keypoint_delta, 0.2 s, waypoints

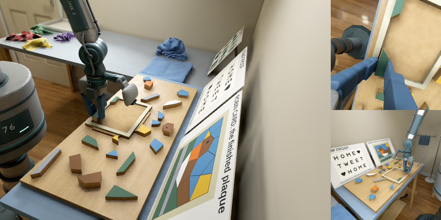R -203 503 642, 0 100 0, 96 0 -29, 21. Camera 554, 5 58 81, 100 -9 0

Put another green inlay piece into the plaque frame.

R498510500504500499496500501
